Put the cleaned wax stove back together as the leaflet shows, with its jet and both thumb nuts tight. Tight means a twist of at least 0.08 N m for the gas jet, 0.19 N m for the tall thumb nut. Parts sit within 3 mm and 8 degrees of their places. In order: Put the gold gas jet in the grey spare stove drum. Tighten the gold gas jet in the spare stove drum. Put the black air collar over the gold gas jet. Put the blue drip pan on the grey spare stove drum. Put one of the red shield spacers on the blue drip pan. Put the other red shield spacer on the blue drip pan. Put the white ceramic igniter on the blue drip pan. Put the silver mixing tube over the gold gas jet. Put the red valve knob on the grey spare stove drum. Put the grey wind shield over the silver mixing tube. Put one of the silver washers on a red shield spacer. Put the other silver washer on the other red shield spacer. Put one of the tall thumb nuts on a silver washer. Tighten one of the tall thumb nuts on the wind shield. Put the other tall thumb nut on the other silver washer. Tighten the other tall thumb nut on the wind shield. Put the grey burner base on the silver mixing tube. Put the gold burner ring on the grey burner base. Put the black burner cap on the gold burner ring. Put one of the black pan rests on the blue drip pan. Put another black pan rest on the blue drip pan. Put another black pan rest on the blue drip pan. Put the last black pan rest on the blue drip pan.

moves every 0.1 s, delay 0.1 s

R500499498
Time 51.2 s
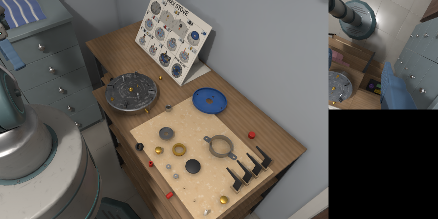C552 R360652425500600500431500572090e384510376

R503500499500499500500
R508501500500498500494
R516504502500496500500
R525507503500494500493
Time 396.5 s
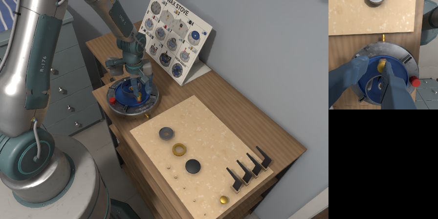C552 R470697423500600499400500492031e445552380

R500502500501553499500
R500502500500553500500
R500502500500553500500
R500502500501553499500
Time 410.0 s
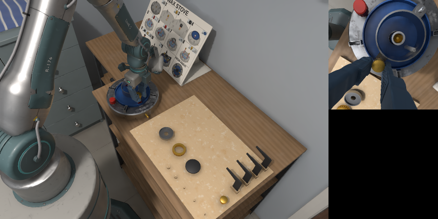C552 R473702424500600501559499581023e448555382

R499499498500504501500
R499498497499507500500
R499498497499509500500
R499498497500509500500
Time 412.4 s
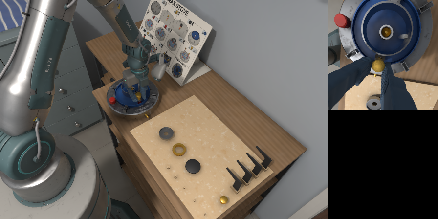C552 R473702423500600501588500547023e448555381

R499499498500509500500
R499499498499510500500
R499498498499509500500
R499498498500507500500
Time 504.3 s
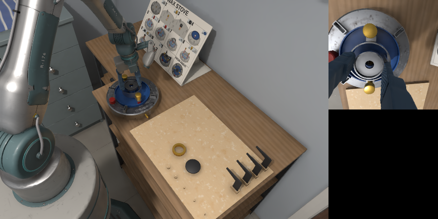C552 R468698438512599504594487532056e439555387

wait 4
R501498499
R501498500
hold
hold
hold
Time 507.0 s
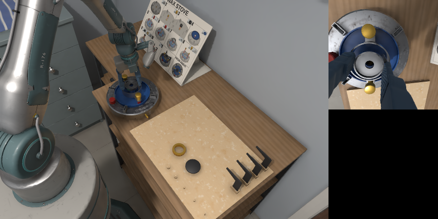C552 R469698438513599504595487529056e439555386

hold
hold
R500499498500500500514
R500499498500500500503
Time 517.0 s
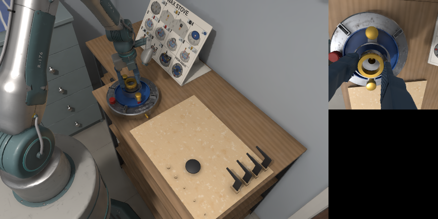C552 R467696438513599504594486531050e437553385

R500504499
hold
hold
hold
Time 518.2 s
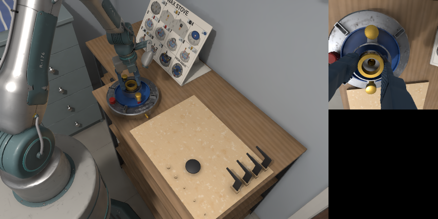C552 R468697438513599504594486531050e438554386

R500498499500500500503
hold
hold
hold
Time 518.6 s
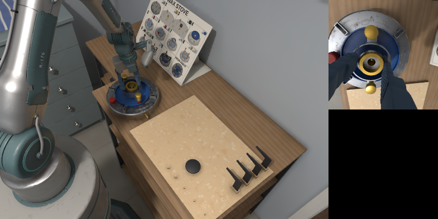C552 R468697438513599504594486531053e438554386

hold
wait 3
R500496498
R500493498
R500489498
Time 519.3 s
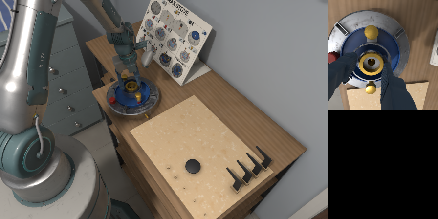C552 R468697438513599504594486531053e438554385

R502486496500500500511
R507487488
R514491479
R521496470
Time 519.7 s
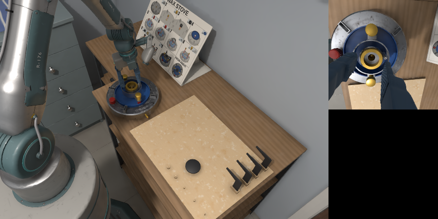C552 R470692435513599504594486532062e438550381

R526499463
R528501461
R528501461
R528504460
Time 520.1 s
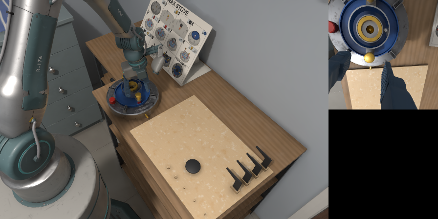C552 R481692420513599504594486532064e445548373

R528506460
R529507461
R529507462
R528508462
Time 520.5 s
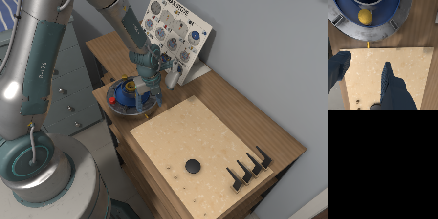C552 R494695403513599505594486532064e455548366

R527509462
R527508462
R527507462
R527508462500500499500
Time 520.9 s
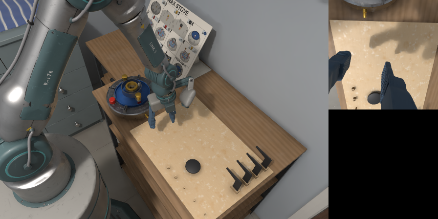C552 R506699387513599505594486532064e464550359

R527510463
R528510463
R528509463
R526510465
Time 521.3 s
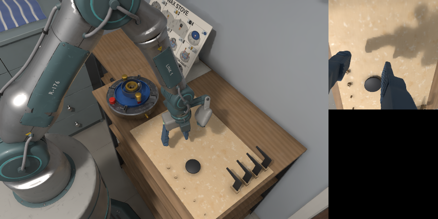C552 R518704371513599505594486532064e474554350

R523512469
R519514474
R515515478
R511514484
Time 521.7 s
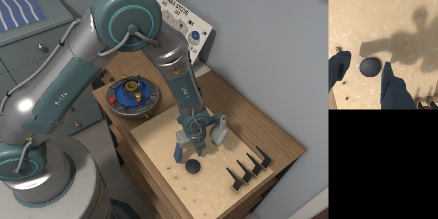C552 R528710359513599505594486532064e483560343

R506513490
R502510496
R499506499
R498502500
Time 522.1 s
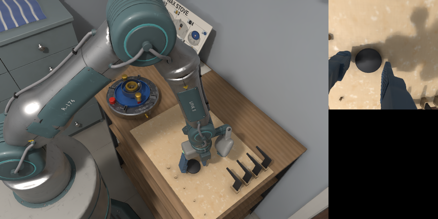C552 R531716355513599505594486532064e487564343

hold
hold
hold
R499499501
R498499502
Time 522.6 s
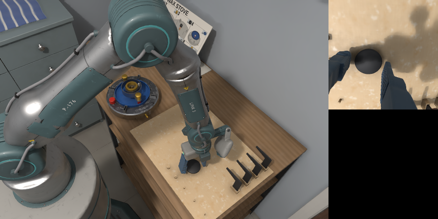C552 R531716355513599505594486532064e487564343

hold
hold
hold
R499500500
R498501500
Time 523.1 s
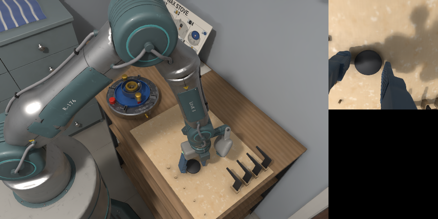C552 R530716356513599505594486532064e487564343

R498503500
R497503500500499500500
R498503500
R498502499
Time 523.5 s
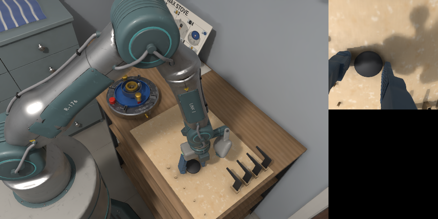C552 R530718356513599505594486532064e488565343

hold
R498499500
hold
hold
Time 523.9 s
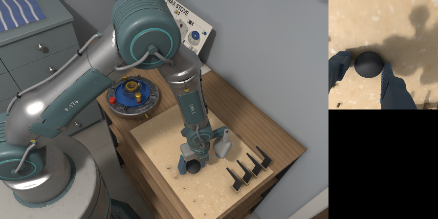C552 R530718356513599505594486532064e488566343

hold
R499499499500500500494
hold
R498499500
hold
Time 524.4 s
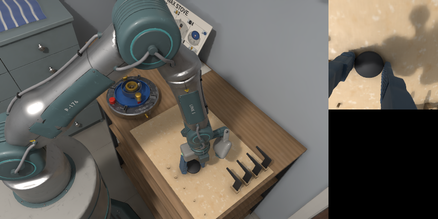C552 R530719355513599505594486532058e488566343

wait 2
R499499500500500500496
hold
R499499500500500500493
hold
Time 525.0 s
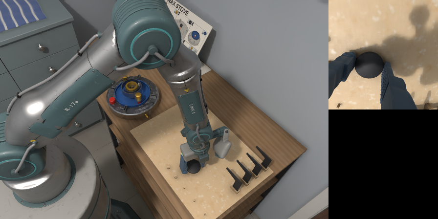C552 R530719355513599505594486532055e488566343

hold
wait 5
R499497500
R498494500
R497490502
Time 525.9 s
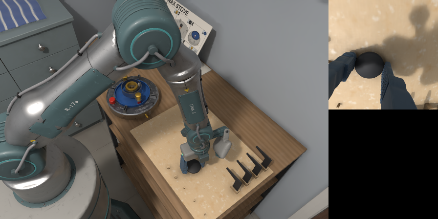C552 R530718356513599505594486532055e488565343

R495486506
R489482514
R483479522
R478477529
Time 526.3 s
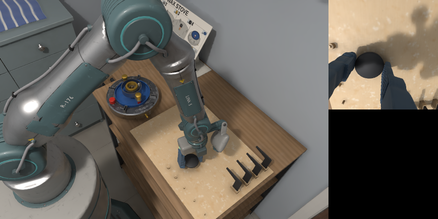C552 R526711361513599505594486532055e482560346

R475478533
R472480534500500501500
R471482535
R471485536
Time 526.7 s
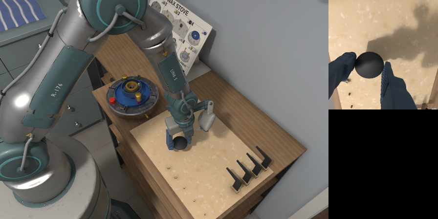C552 R514703376513599504594486532055e470553354

R471487537
R472489538
R473489539
R473489538
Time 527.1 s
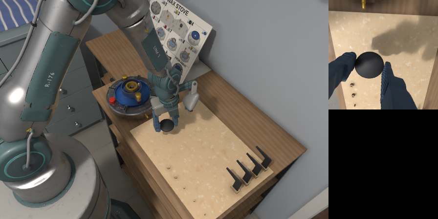C552 R503698392513599504594486532055e460549362

R472488538
R471487537
R471487537
R472488538
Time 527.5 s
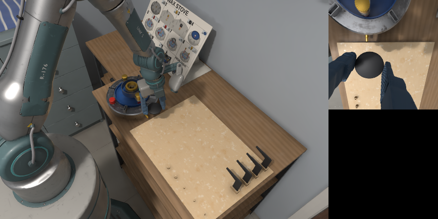C552 R491693408513599504594486532055e451547369

R472489538
R472492539
R472496539
R472499537
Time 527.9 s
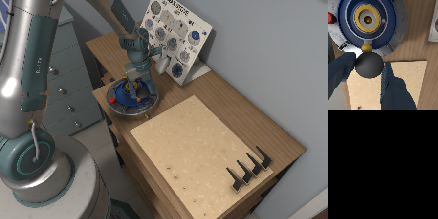C552 R479690425513599504594486532055e442548376

R473501534
R478503528
R484505520
R491507510
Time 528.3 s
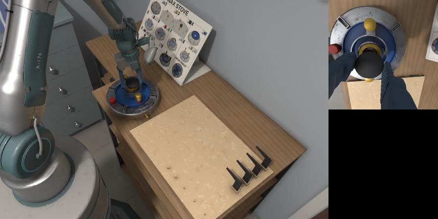C552 R469692438513599504594486532055e438552383

R496508503
R499507499
R500504499
hold
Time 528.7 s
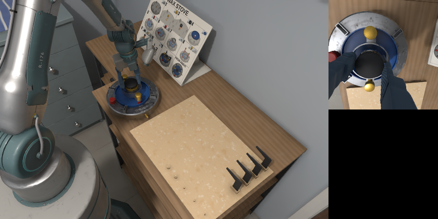C552 R468696439513599504594487532055e438554385

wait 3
R500499498
R501499497
hold
hold
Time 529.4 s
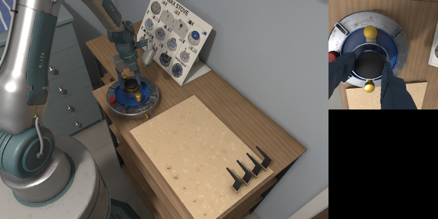C552 R468696438513599504594486532055e438554385

hold
R500499499
R500500498
R500501498
R499501498
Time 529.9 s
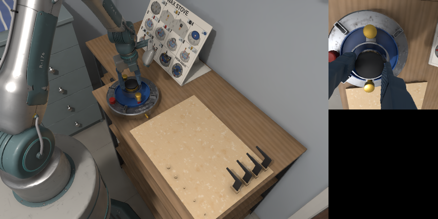C552 R468697438513599504594486532055e439554386

R499501498
R500501498
R500500499
R500499499
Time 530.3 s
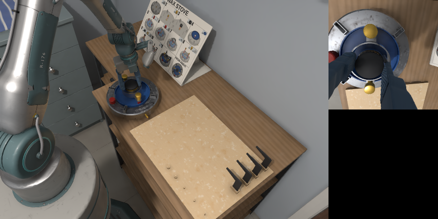C552 R468698438513599504594486532055e439555386

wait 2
R500499499500500500509
hold
R500499499500500500515
R500499499500500500505
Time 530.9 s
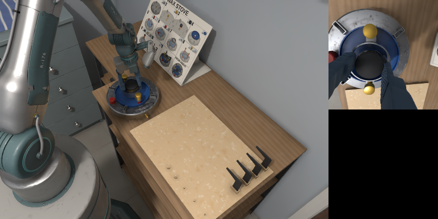C552 R468698438513599504594486532064e439555387

hold
hold
hold
hold
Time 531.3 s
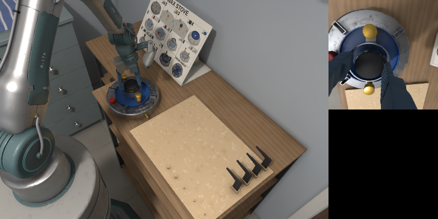C552 R468698438513599504594487532060e439555387

hold
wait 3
R500495498
R500492498
R500488499
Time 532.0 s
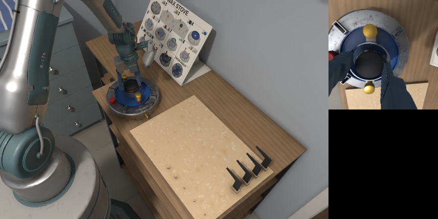C552 R468697438513599504594486532060e438554386

R501485497500500500460
R506485491500500500460
R513487482500499501460
R520491471500498501475
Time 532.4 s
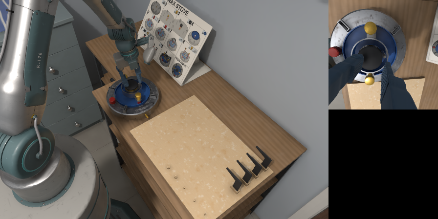C552 R471691435512599504593487533020e439550381

R525494464499497502500
R529496460499497502500
R531497460499497501500
R531499461499497501500
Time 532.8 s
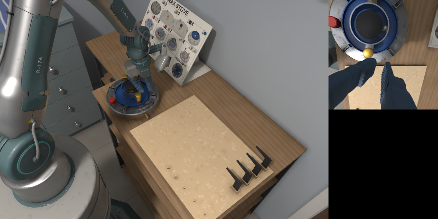C552 R483690419509599504592490537016e446547372

R532499462499497501500
R533499462499497501500
R533500462499497500500
R531501462499497500500
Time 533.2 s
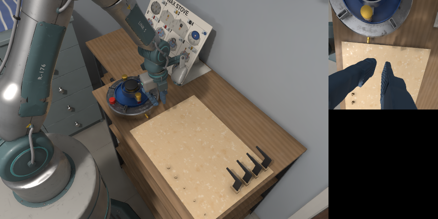C552 R498690403507600504590492542016e454547364

R530501462498497501500
R530501461498497501500
R531501462499497500500
R531501462499497500500
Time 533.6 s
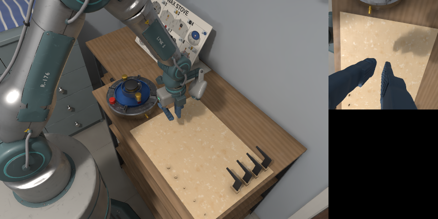C552 R511691387505600503588494546016e463548356

R531501463499497501500
R532501463499497501500
R532501463498497500500
R530501463498497500500
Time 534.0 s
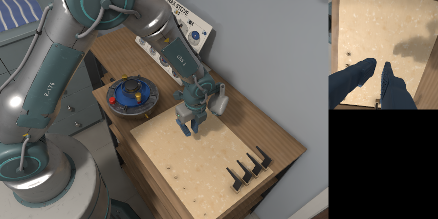C552 R525692370503600502586496550016e471551347

R530502463499497501500
R530501462499497501500
R530501462498497500500
R530500464498497500500
